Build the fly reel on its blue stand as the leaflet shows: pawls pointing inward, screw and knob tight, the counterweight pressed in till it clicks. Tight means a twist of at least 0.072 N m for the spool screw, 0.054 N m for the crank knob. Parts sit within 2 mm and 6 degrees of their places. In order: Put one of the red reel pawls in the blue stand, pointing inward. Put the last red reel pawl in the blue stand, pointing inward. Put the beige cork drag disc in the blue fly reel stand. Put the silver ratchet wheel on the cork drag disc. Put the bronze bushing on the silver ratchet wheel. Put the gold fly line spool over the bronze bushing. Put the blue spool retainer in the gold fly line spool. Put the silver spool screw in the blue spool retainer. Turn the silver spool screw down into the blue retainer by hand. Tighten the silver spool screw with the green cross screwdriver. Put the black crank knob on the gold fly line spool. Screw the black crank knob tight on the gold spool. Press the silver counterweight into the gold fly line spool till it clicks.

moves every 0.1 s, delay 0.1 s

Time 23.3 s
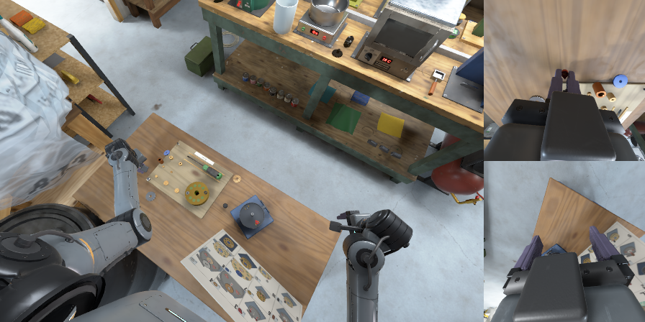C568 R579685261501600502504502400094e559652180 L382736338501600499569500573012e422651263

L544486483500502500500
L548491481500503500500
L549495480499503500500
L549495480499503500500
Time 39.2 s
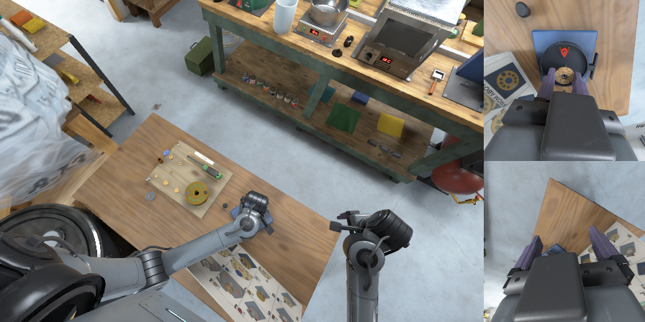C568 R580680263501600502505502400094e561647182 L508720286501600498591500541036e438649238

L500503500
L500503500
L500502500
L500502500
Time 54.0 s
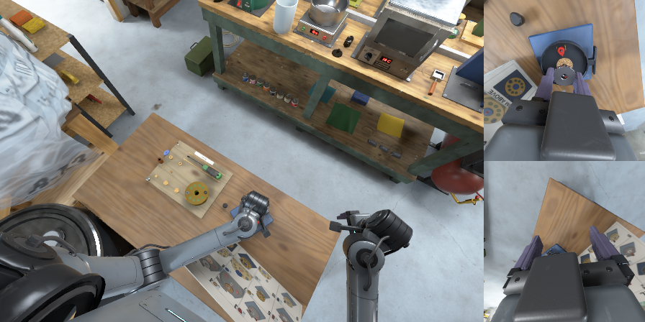C568 R579685261501600502504502400094e559652180 L507724285500600498597500523041e435654238

L500503499
L500504500
L500505500
L500505500
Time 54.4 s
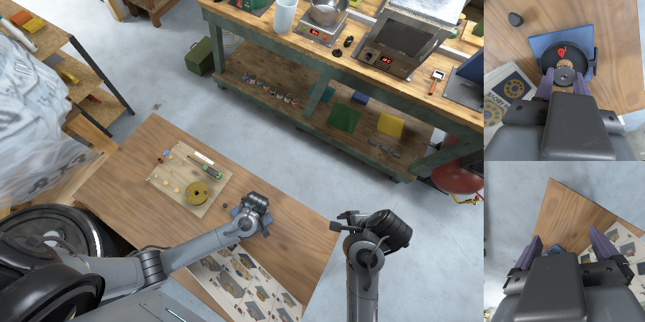C568 R579685261501600502504502400094e559652180 L507726285500600498597500523041e436654238

L500505500
L501504500
L501504500
L501505500
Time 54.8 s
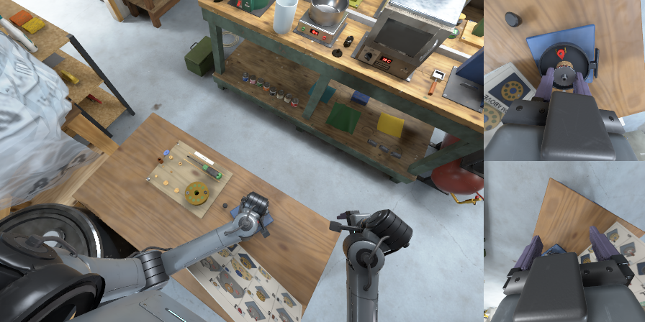C568 R579685261501600502504502400094e559652180 L507728285500600498597500523041e437654237

L500505500
L501505500
L501505500
L500505500
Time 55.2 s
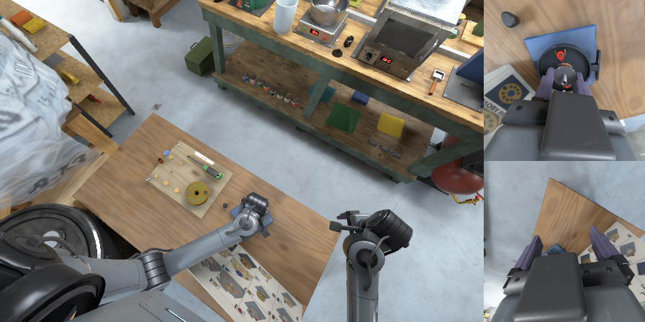C568 R579685261501600502504502400094e559652180 L507730285500600498597500523041e438654236

L500505499
L500505500
L501505500
L501504500
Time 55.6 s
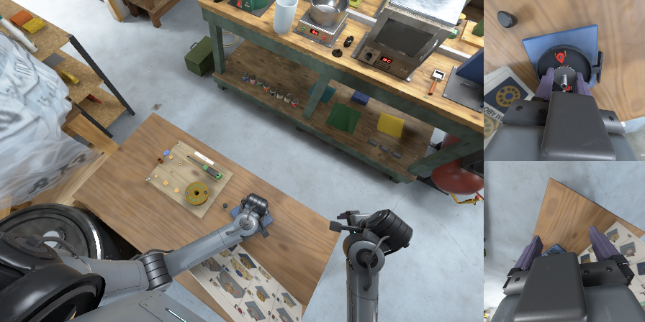C568 R579685261501600502504502400094e559652180 L507733285500600498597500523041e439654235

L500502500
L500501500
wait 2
L500500500
hold
R500500500
hold
L500500500500500500515
L500500500500500500509
hold
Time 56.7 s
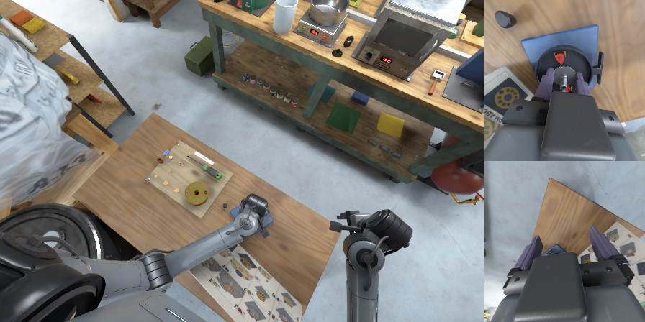C568 R579685261501600502504502400094e559652180 L507733285500600498597500523041e439654235

hold
L500498500
L500491500
L499482500
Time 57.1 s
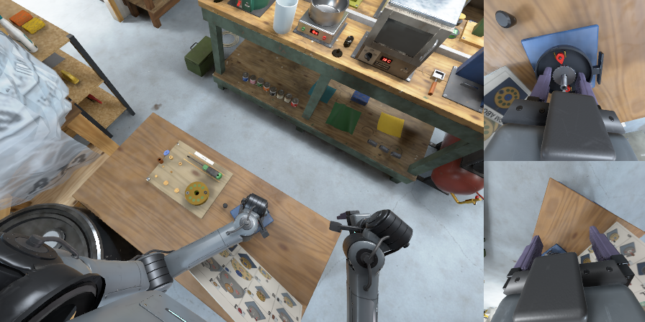C568 R579685261501600502504502400094e559652180 L507733285500600498597500523050e439654235

L498473501
L493469505
L481475513
L468485520
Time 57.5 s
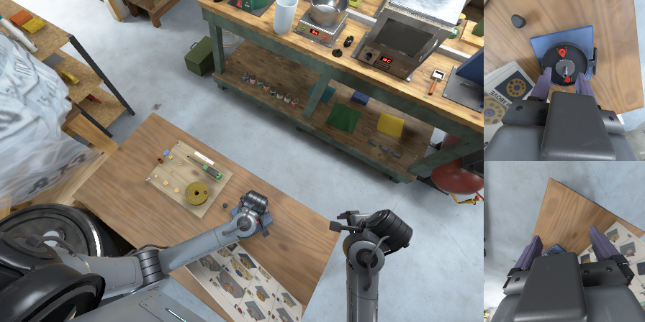C568 R579685261501600502504502400094e559652180 L506722286500600499597500523050e434654239

L459495525
L456502528
L455504528
L455504527
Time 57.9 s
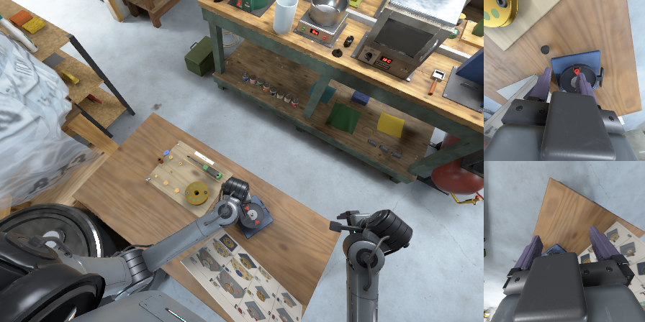C568 R579685261501600502504502400094e559652180 L490719296500600498597500523050e426654237

L455504528
L454505528
L453504529
L452504529
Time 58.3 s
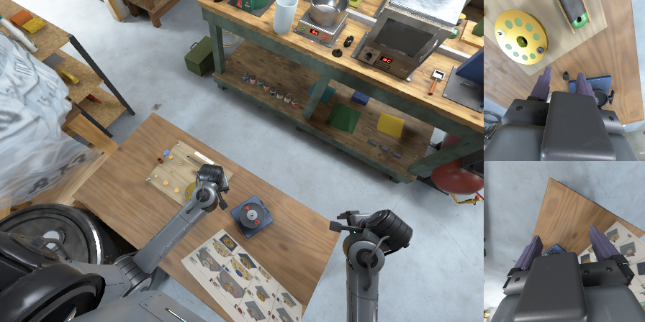C568 R579685261501600502504502400094e559652180 L470721309501600498597500523050e425654232

L453504528
L454504527
L454503526
L453503526
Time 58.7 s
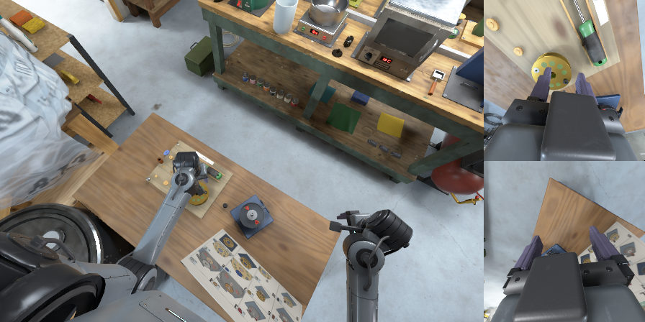C568 R579685261501600502504502400094e559652180 L449722321501600498597500523050e429654234

L453504528
L453504530
L453503531
L453502530
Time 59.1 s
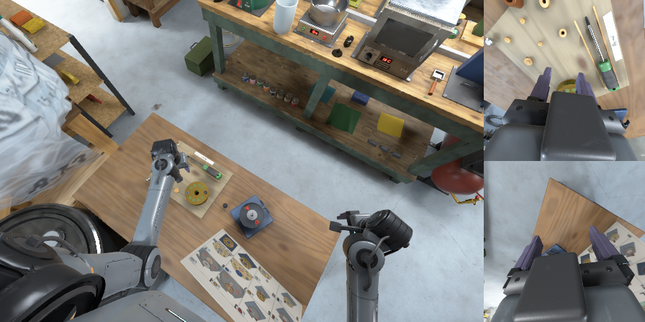C568 R579685261501600502504502400094e559652180 L428724333501600498597500523050e431655243

L454502529
L456505528
L465509522
L475511515
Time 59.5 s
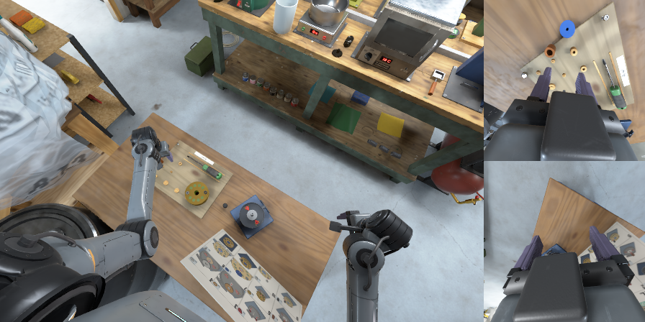C568 R579685261501600502504502400094e559652180 L408726346501600498597500523050e427653259

L486511507
L495509502
L499507500
L500505499
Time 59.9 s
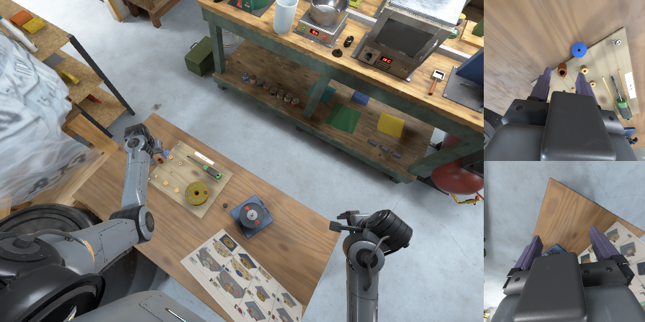C568 R579685261501600502504502400094e559652180 L400730351500600498597500523050e424651266

hold
hold
hold
hold
L499502499500497500500
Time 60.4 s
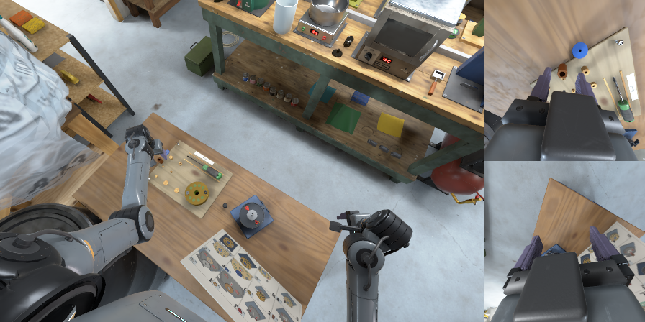C568 R579685261501600502504502400094e559652180 L400732350500600498597500523050e424651266

L499503498500495500500
L499503497500495500500
L498503498500495500500
L498504498
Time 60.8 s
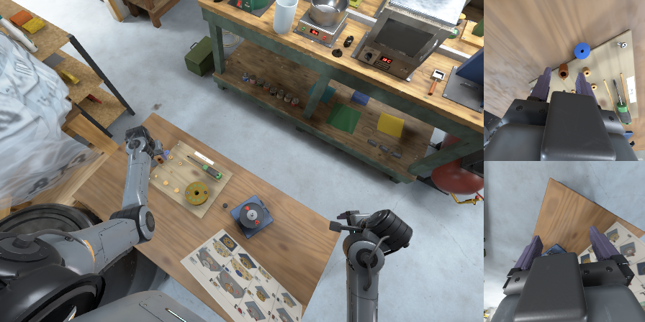C568 R579685261501600502504502400094e559652180 L400733350500600498596500529050e425651265

L499505500500499500500
L500505500
L500505501
L500505501
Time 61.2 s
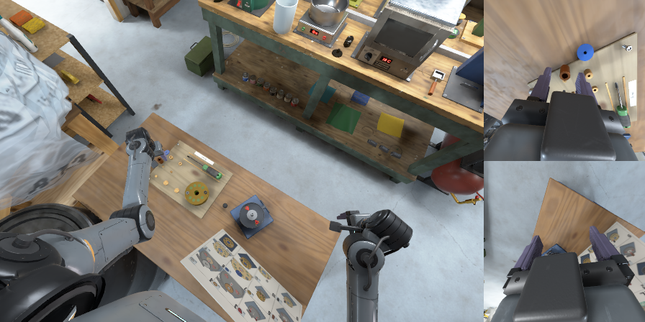C568 R579685261501600502504502400094e559652180 L399735349500600498595500531050e425651266

L500505500
L500505500
L500504500
L500502500
